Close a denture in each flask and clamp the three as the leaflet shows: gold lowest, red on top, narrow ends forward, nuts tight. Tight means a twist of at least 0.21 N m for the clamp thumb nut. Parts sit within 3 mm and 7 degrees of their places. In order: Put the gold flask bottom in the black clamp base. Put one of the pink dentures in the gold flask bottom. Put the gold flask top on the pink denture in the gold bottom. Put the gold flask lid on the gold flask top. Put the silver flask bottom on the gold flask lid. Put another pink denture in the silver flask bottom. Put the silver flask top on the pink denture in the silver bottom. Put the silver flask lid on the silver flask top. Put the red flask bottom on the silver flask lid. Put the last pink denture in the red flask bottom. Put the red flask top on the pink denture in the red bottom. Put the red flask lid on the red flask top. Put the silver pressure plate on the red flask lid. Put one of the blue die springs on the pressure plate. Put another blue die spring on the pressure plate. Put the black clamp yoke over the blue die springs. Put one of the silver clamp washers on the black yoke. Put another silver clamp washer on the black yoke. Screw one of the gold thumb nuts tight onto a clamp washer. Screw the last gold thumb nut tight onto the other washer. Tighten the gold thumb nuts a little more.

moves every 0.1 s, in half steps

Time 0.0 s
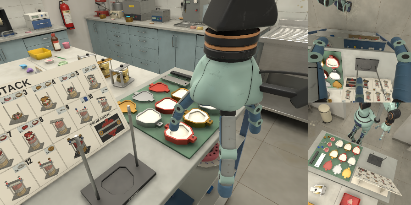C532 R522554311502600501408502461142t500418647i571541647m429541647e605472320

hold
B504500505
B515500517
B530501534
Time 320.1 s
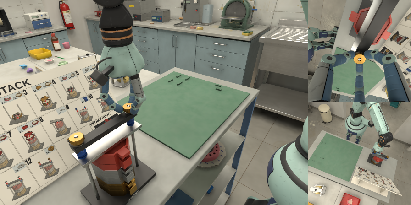C532 R481559348500600500430500571024t500480646i517510646m483509646e565478355

R500500500500606502500
R500500500500608500500
R500500500500608500500
R500500500500608500500
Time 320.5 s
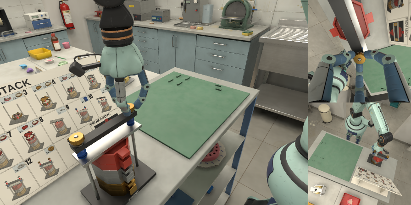C532 R481559348500600500513500599024t500480646i517510646m483509646e565478355

R500500500500608500500
R500500500500608500500t500511495i488493494m513492493
R500500500500608500500
R500500500500600500500
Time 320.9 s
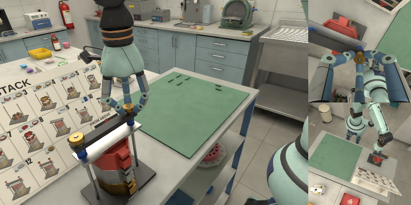C532 R481559348500600500575500566024t500480646i517510646m483509646e565478355

R500500500502562500500
hold
hold
R500500500500500500500
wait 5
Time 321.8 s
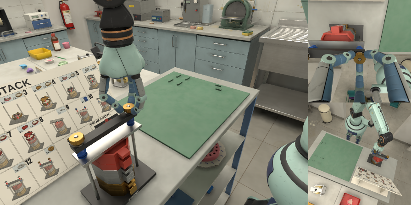C532 R480559348500600501594500533024t500480646i518509646m483510646e565478355

R500500500500498500500t500508497i491495496m509493496
R500500500500494500500t500503499i497498499m503498499
R500500502500490500500t500499500i501500500m499501500
R498500502500480500500t500497500i503501500m497502500
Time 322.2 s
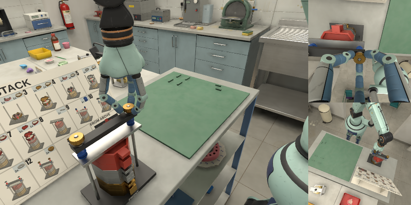C532 R480559348500600501592500539027t500479647i518510647m481510647e565478355

R498500500500446500500t500497500i503501500
R500500500500412500500i502501500
R500500500500396500500
R500500500500392500500i501501500m499501500
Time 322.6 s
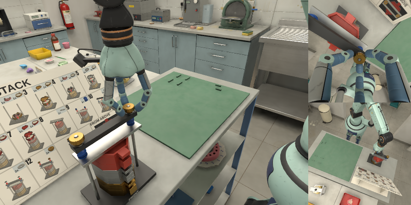C532 R480559348500600501549500587031t500476647i521511647m480511647e565478355

R500500500500392500500t500499500
R500500500500390500500
R500500500500394498500m499501500
R500500500500392498500i500501500
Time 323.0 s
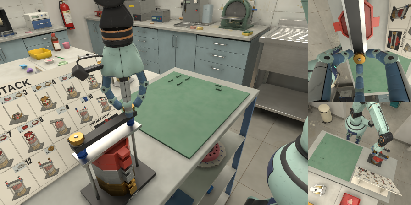C532 R480559348500600501480499598033t500475647i521512647m479512647e565478355

R500500500498390500500
R500500500498390500500
R500500500500392500500
R500500500500392500500
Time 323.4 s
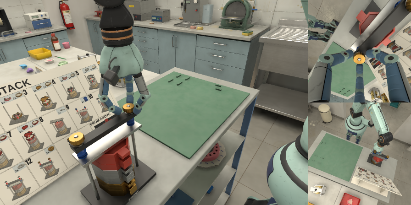C532 R480559348500600500415500552034t500475647i521513647m478513647e565478355

R500500500500392500500
R500500500500392500500
R500500500500392500500
R500500500500392500500
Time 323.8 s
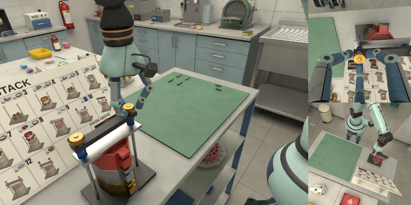C532 R480559348500600500407500464034t500475647i521513647m478513647e565478355

R500500500500390500500
R500500500502392500500
R500500500502392500500
R500500500500392498500
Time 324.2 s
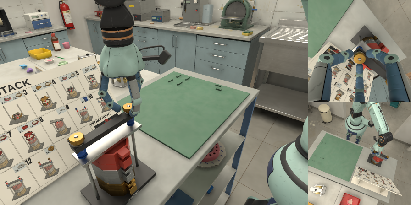C532 R480559348500600500463500407034t500475647i521513647m478513647e565478355

R500500500500392498500
R500500500500392500500
R500500500500392500500
R502500500500392500500
